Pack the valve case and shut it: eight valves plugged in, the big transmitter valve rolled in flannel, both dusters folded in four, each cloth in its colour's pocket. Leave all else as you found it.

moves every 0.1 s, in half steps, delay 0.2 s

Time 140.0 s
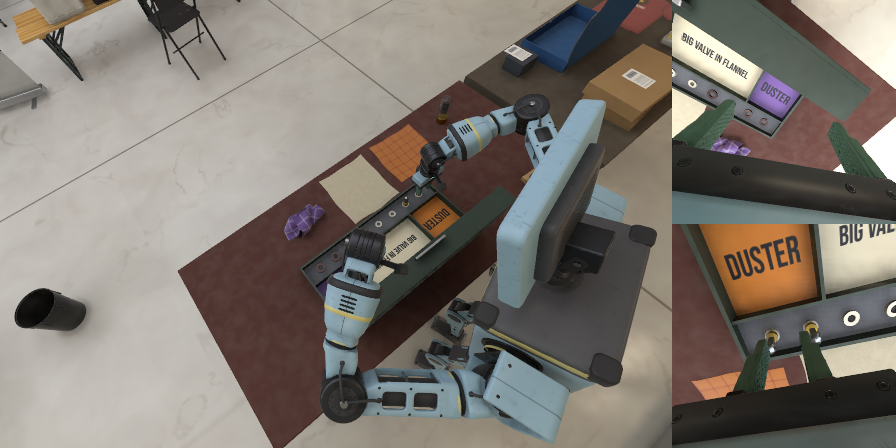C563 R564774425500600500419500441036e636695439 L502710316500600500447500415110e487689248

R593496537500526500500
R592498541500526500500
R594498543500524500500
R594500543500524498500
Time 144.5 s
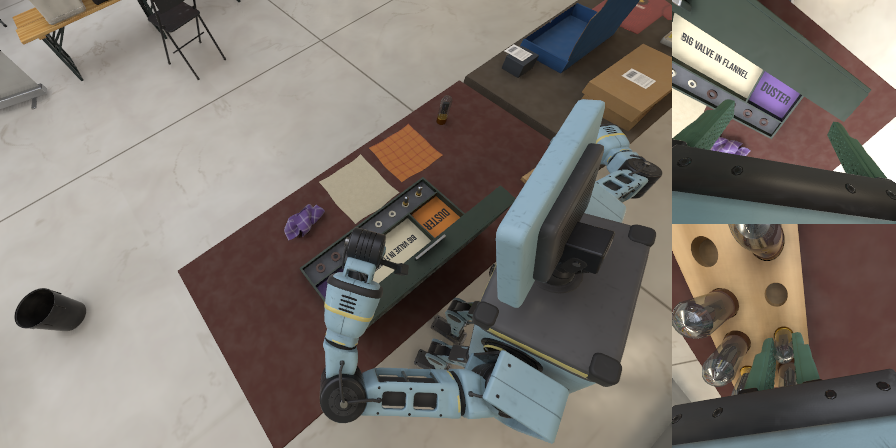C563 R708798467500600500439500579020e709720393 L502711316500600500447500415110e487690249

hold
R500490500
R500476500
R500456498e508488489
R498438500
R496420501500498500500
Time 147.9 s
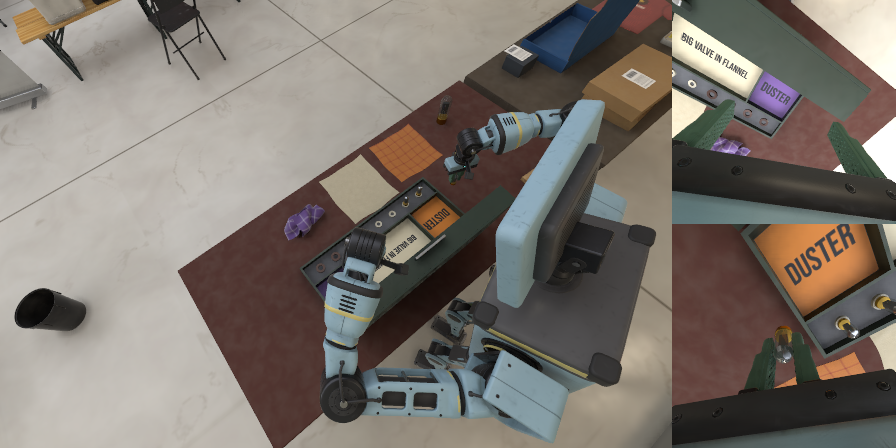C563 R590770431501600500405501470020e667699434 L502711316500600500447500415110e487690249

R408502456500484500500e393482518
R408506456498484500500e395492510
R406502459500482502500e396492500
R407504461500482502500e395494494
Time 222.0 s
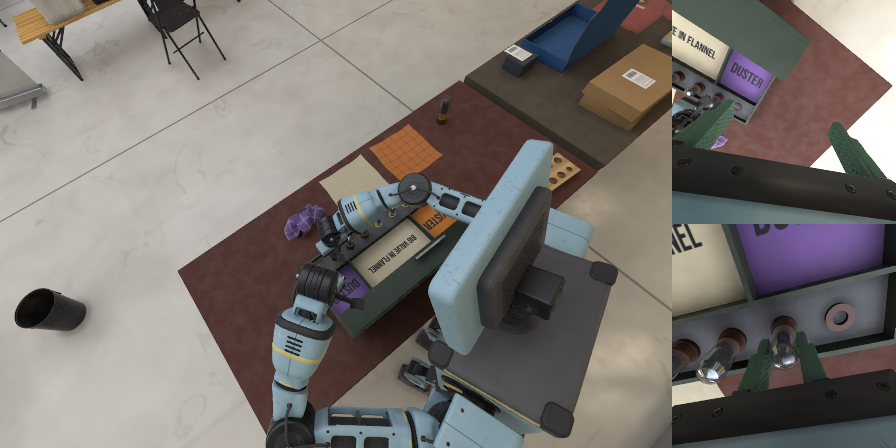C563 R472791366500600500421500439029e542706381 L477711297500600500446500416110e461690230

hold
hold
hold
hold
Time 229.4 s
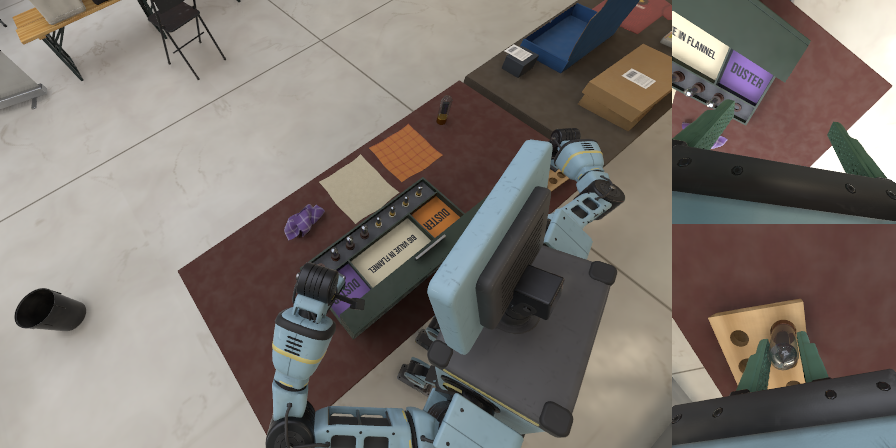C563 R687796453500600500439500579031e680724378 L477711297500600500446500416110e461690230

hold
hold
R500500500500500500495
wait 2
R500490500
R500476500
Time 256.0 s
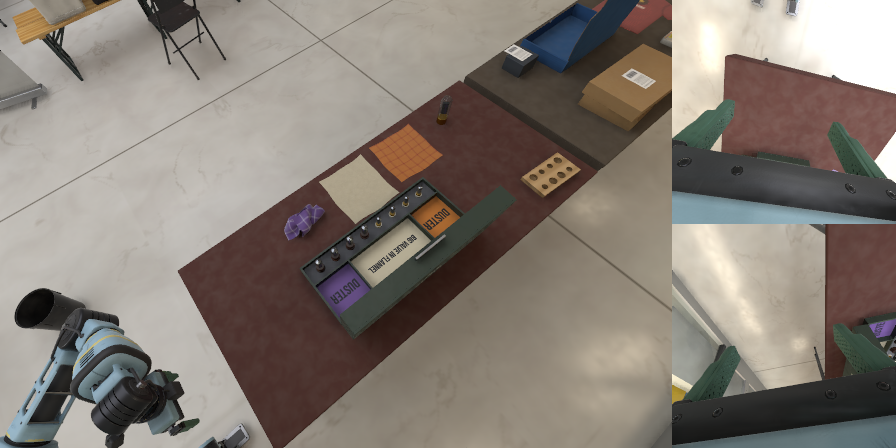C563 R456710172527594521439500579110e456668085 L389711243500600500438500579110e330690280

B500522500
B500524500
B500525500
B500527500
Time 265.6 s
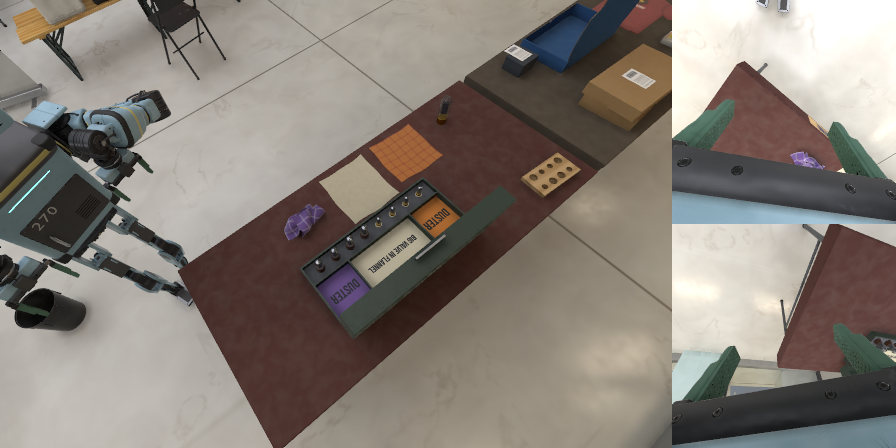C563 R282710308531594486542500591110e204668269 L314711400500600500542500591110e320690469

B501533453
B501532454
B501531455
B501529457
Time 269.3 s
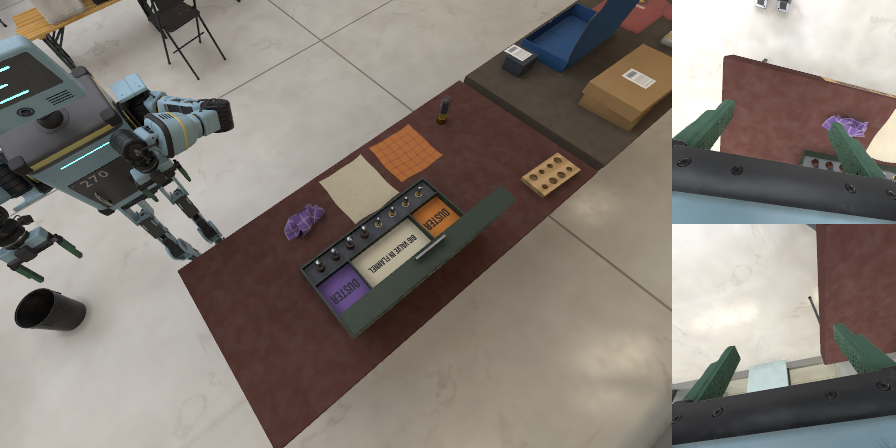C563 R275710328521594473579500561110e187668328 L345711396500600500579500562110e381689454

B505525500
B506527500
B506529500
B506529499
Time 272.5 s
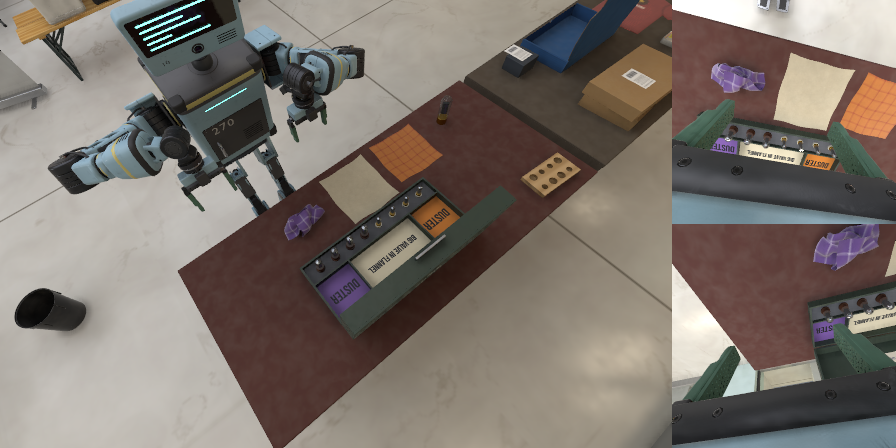C563 R389710384521594473579500561110e300668384 L460711451500600500579500561110e495690508

B508538500
B508537500
B508537499
B508536499
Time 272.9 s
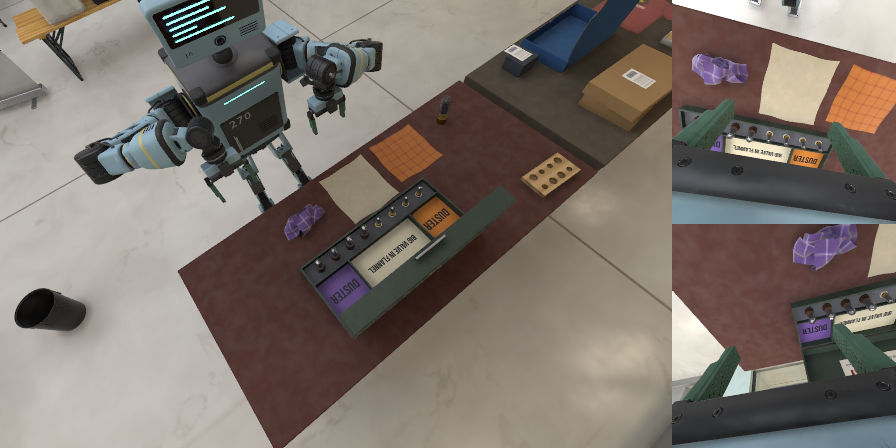C563 R405710391521594473579500561110e316668391 L476711458500600500579500561110e511690516

B507536500
B507535500
B507534500
B507532500
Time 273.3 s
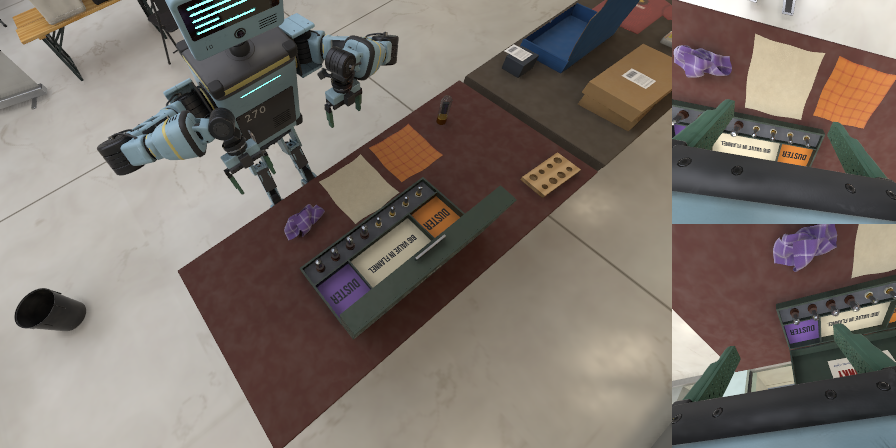C563 R419710398521594473580500561110e330668398 L490711465500600500579500561110e526690523

B507531500
B506530499
B506529499
B506528500
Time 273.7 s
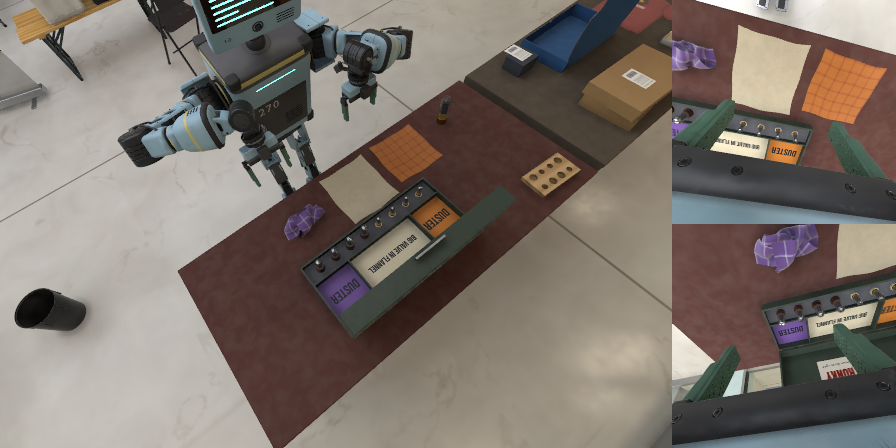C563 R433710405521594473580500561110e346668406 L504711472500600500579500561110e542690530

B506526500
B505525500
B505524500
B505523500
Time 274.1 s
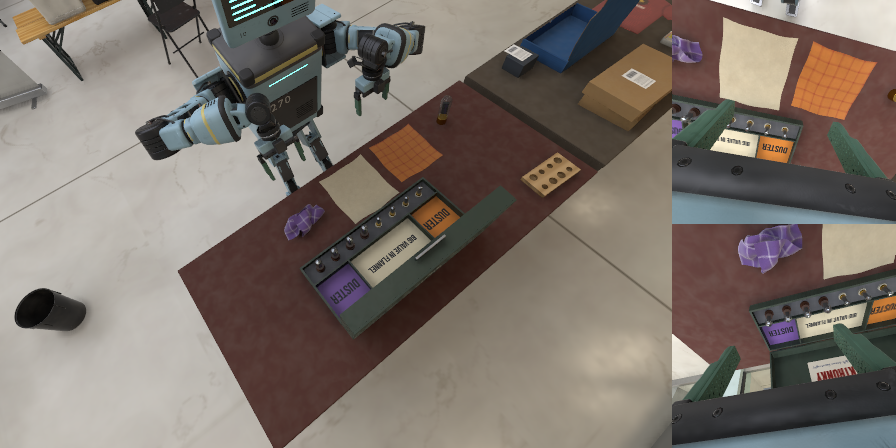C563 R443710410521594473580500560110e354668410 L514711476500600500579500561110e550690534

B505522500
B504520500
B504518500
B504517500
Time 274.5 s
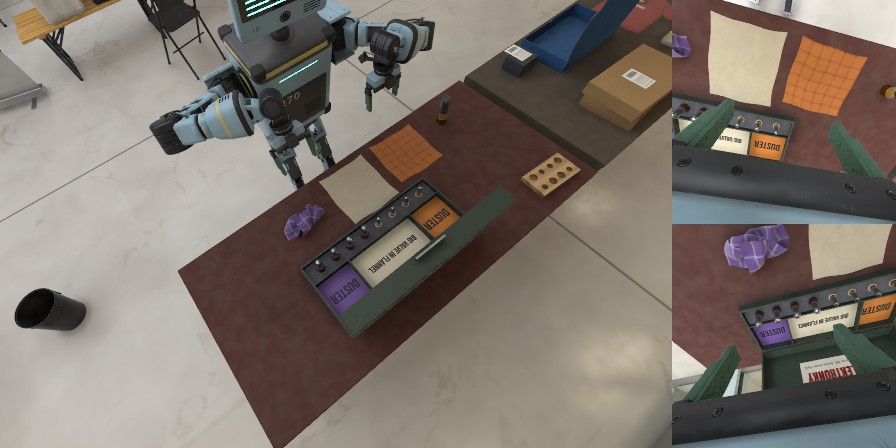C563 R452710414521594473580500560110e364668415 L523711481500600500579500561110e559690538

B503516500
B503514500
B503512500
B502511499
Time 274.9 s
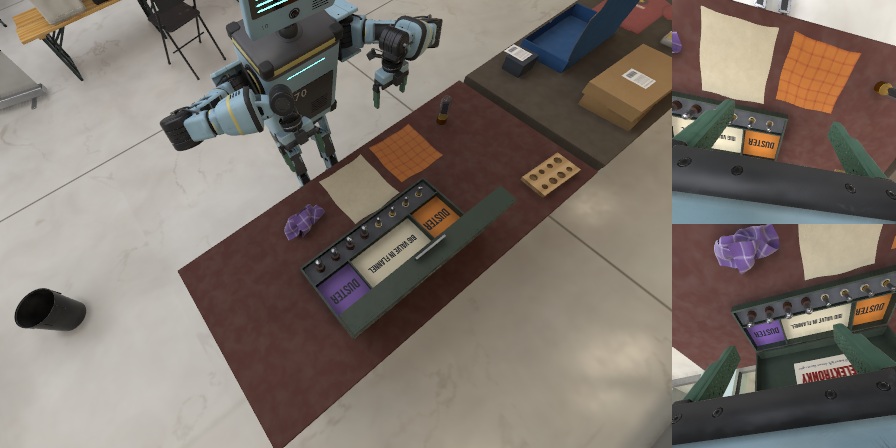C563 R458710417521594473580500560110e371668418 L530711484500600500579500561110e566690542

B501509499
B501507500
B502506501
B501505500
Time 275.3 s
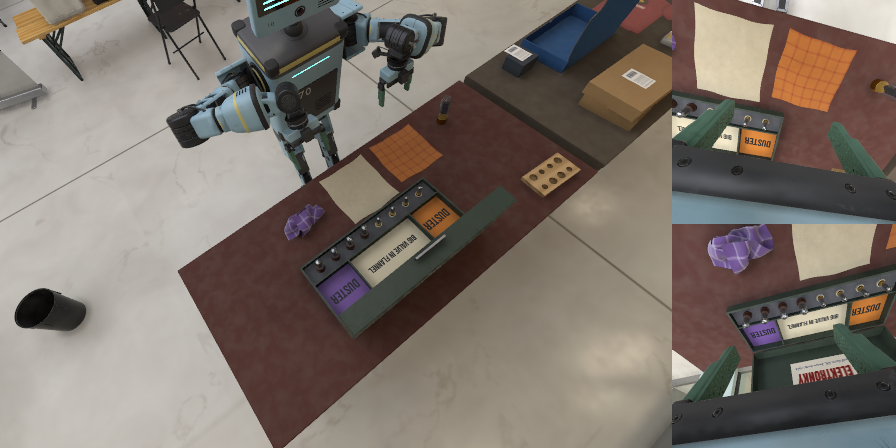C563 R462710419521594473580500560110e375668420 L533711486500600500579500561110e571690544

hold
hold
hold
hold
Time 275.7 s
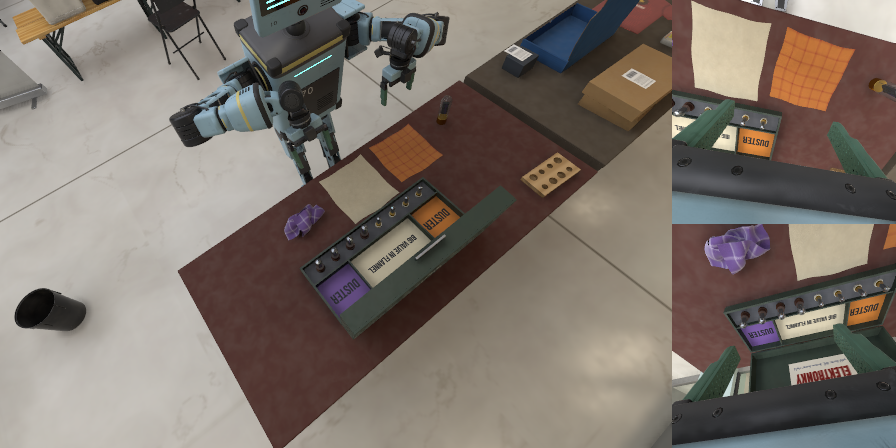C563 R464710420521594473580500560110e377668421 L535711486500600500579500561110e573690545

hold
hold
hold
hold
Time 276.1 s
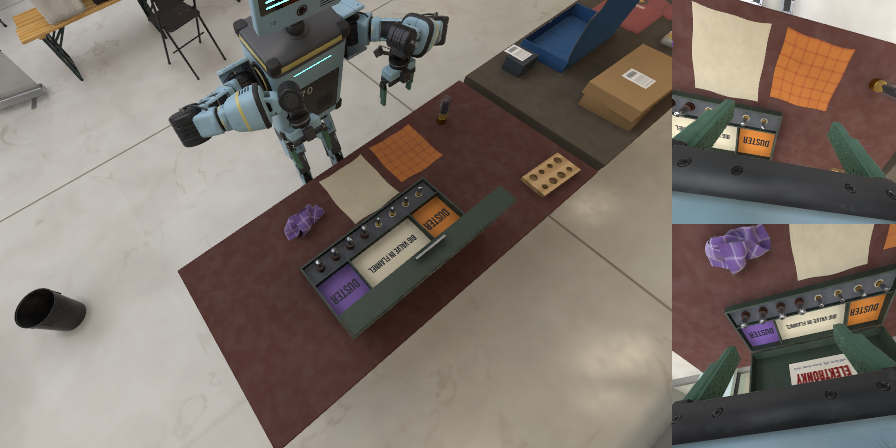C563 R463710420521594473580500560110e377668421 L535711486500600500579500561110e572690545

L503508507502506500500
L505518515504514501497e507500517
L510526522506524501500e509494530
L513530529508530501496e510494534
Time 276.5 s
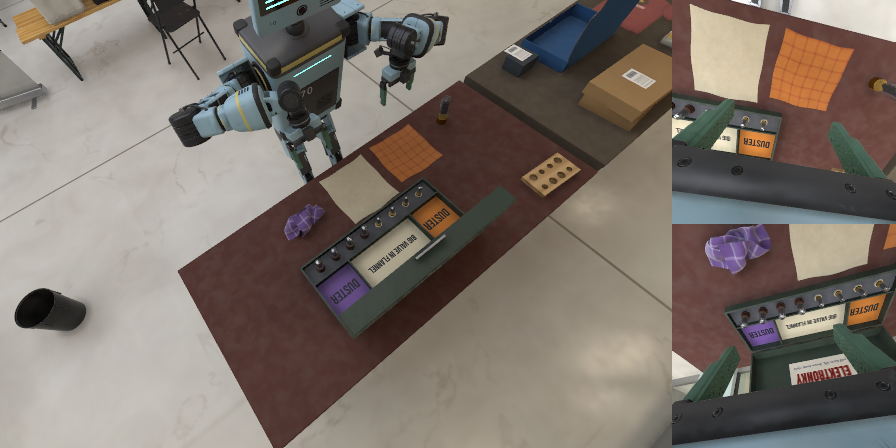C563 R463710420521594473580500560110e377668421 L535712487500600501581500558110e573690545

L515534531508532501500e510496536
L515540531508532501500e510498536
L517536529508532501500e506494534
L517536531508532501496e506496534
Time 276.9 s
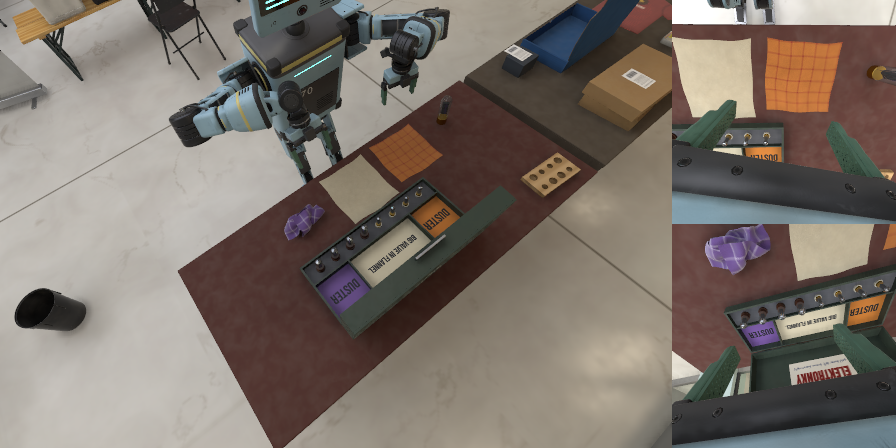C563 R463710420521594473580500560110e377668421 L538719494500600506592498539106e575689552

L517536531508532499500e505494529
L517538529510530500500e504494525
L519536530510530502500e503494527
L519534530508532501497e503496529
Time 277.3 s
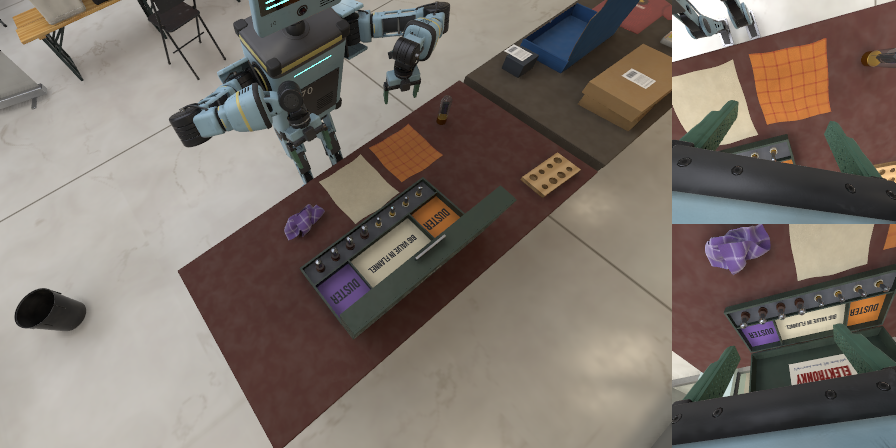C563 R463710420521594473580500560110e377668421 L542727500502599513599496515102e576688559

L521536530508532501507e503506527
L523536530508532501500
L523538530508532501500
L521536530508532499496
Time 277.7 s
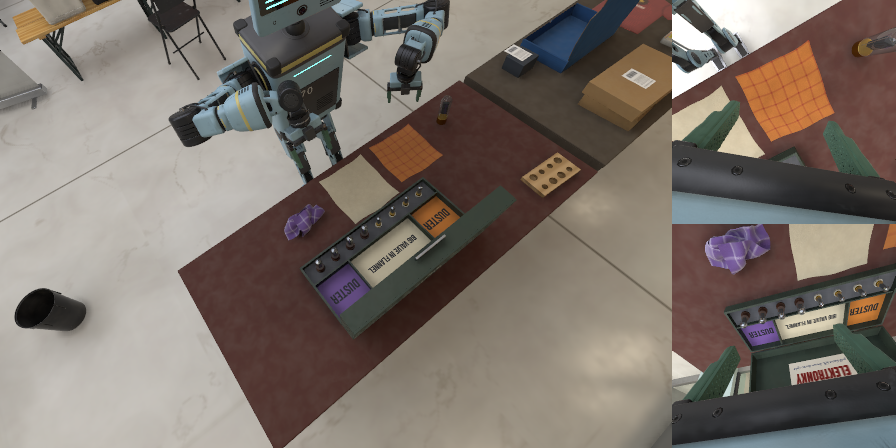C563 R463710420521594473580500560110e376667421 L547736508504598519599498488099e577689567

L523534528508532499500
L523536528510532500497
L525536529511528494500
L527538529512526488500e500500510
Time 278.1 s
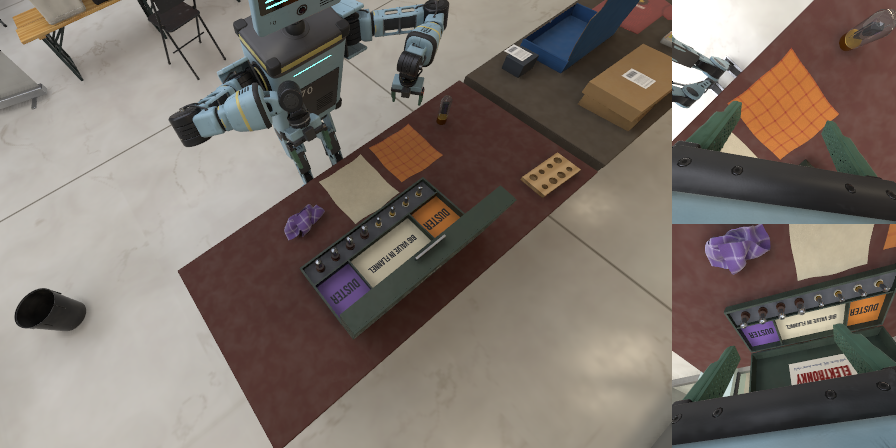C563 R463710420521594473580500560110e377667421 L551743513509597523595499467094e578692570

L529536530513526484500e499488506
L530534528511526482496e499488504
L530534528511524484500e499500504
L530536528513524484500e501508504
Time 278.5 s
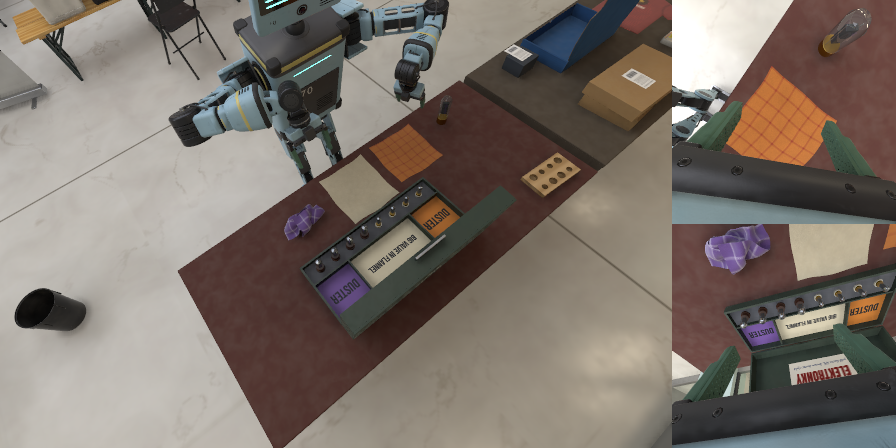C563 R463710420521594473580500560110e377668421 L558752520525592529584494446090e578692573

L530536528513526482500e500504502
L530536528513526482497e500498502
L530532526511526484507e499502504
L532534528513526484500e501512508
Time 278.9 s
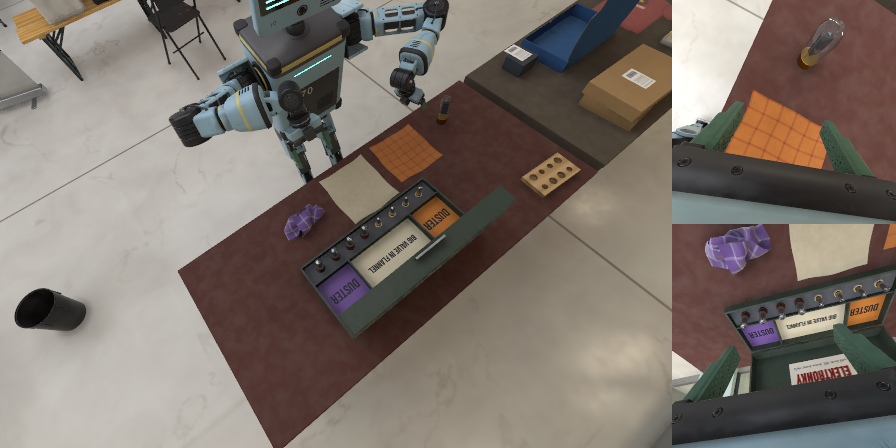C563 R463710420521594473580500560110e377668421 L564759526540586531573491432087e578693574

L532536528513524482500e503516509
L532534528511524482497
L532536526513526484500
L534532524513526484500
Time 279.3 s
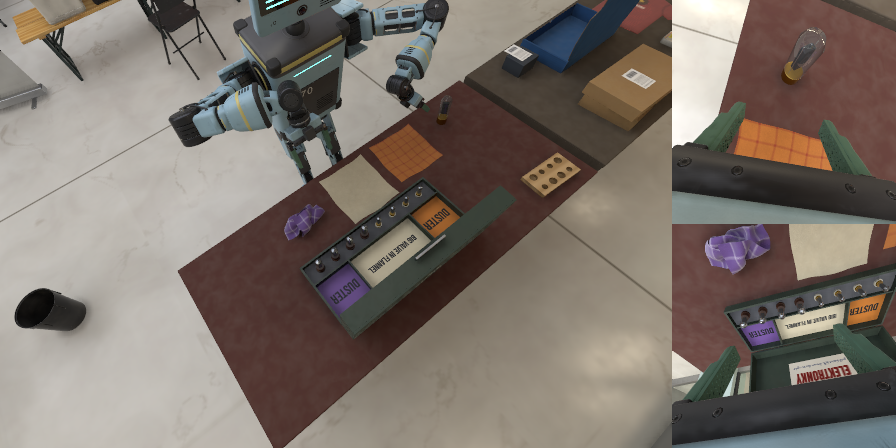C563 R463710420521594473580500560110e376667421 L570767532556577530558489419087e578695575

L532532524513526484500
L532532526513526482497
L532530524511526482507
L534530524511526484500e497526528
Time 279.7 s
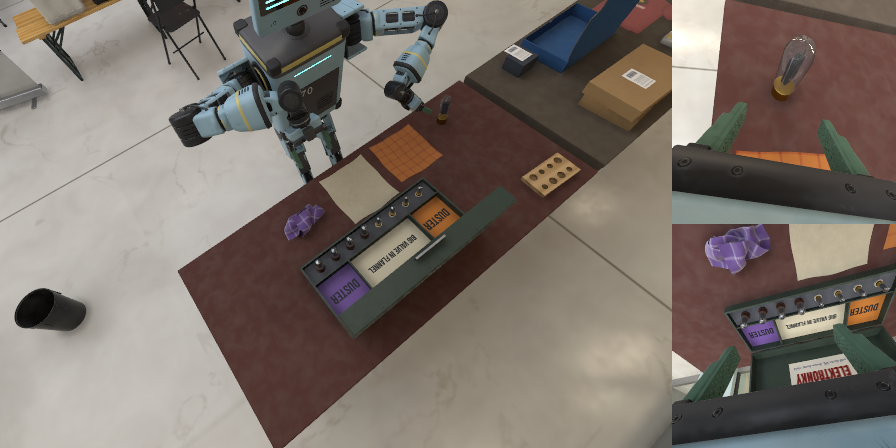C563 R463710420521594473580500560110e377668421 L578774537570566525539492408081e578699578

L534530524513526484500e495532538
L537532523513524484497e494532535
L541532521508518487500e491528539
L543534522505510493500e490526545
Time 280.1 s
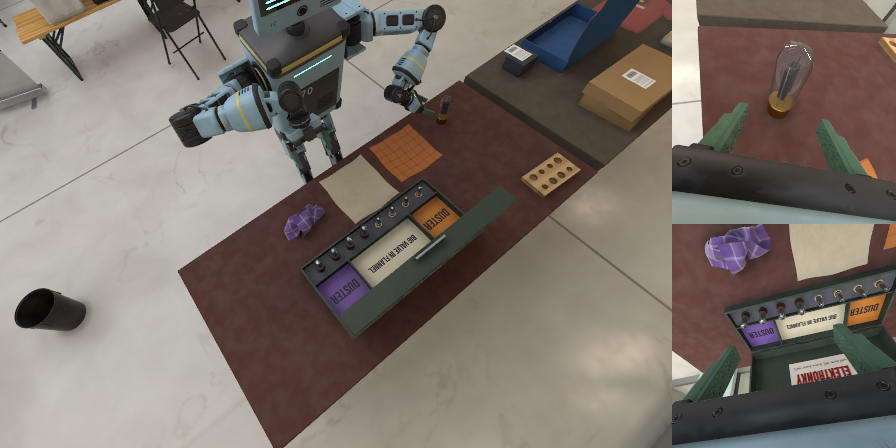C563 R463710420521594473580500560110e377668421 L585780542582555516520498402080e577704583

L548532515503506496500e489524541
L551532509e490520533
L552530505e492518525
L553526501e494514513
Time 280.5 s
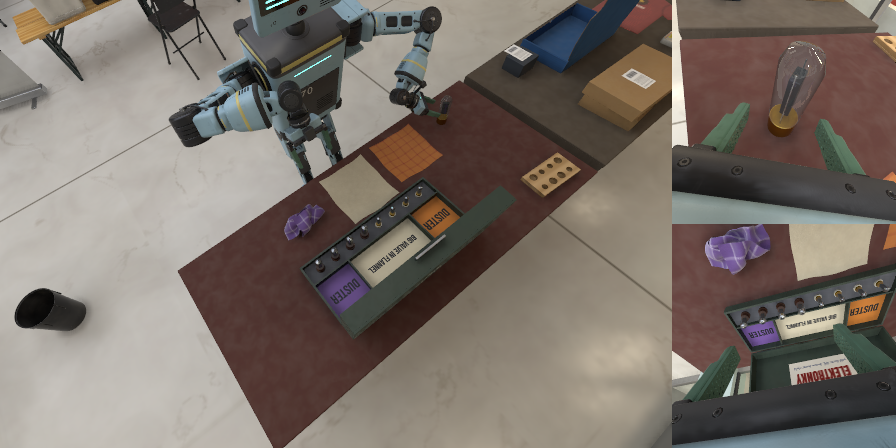C563 R463710420521594473580500560110e377668421 L595788546586550512513501401078e575710592

L543520497498500500500
L531516499
L514510500
L504502499
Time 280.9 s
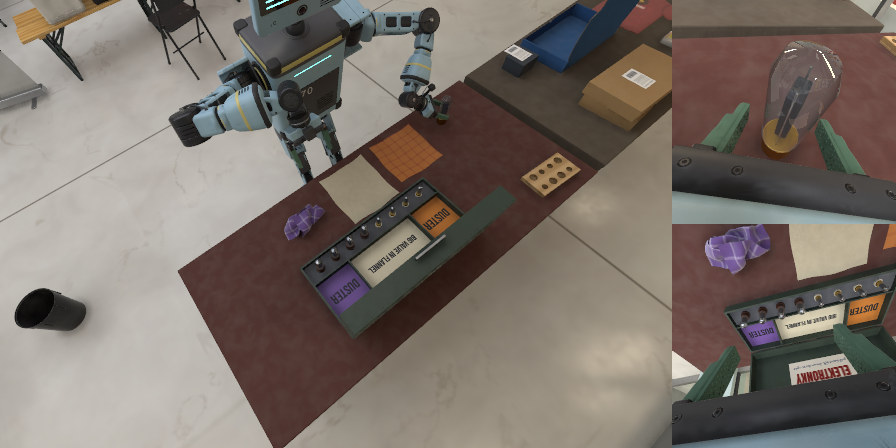C563 R463710420521594473580500560110e376667421 L605793547586550512513500401078e574713595

hold
hold
L500500500500500500495
hold
L500500500500500500495
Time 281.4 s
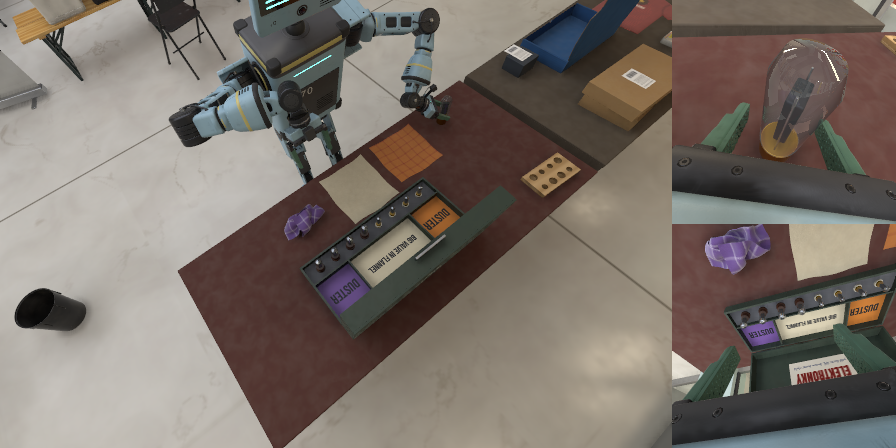C563 R463710420521594473580500560110e377668421 L607794547586550511513500401078e574713594

hold
L500500500500500500495
hold
L500500500500500500495
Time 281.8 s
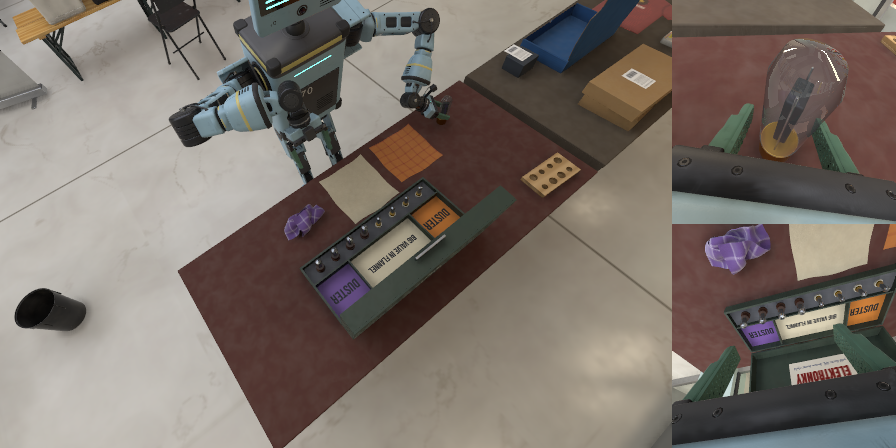C563 R463710420521594473580500560110e377668421 L607794547586550511513500401064e574713594

hold
L500500500500500500495
hold
L500500500500500500495
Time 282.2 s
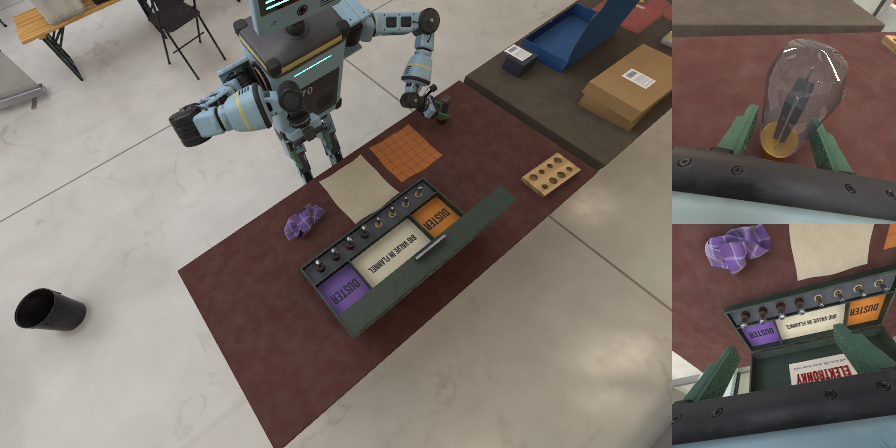C563 R463710420521594473580500560110e377668421 L607794547586550511513500401054e574713594

hold
L500500500500500500495
hold
hold
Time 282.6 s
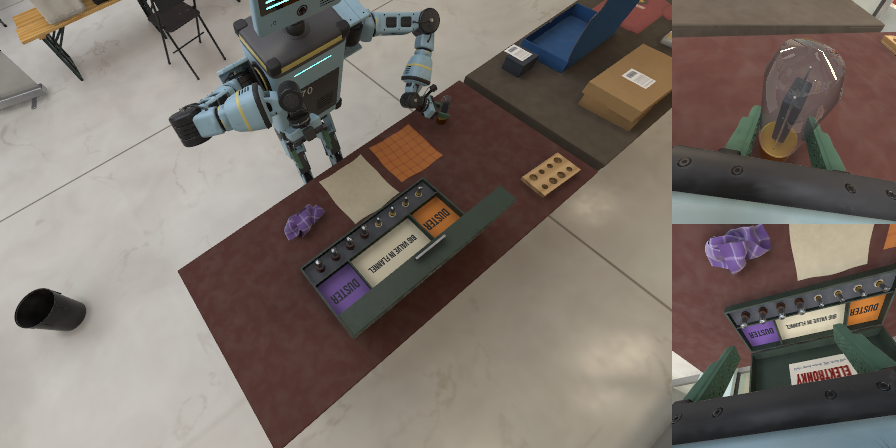C563 R463710420521594473580500560110e377668421 L607794547586550511513500401050e574713594

hold
L500486500
L500470500
L498454500
L494444499500498502500
L489446492498496510500
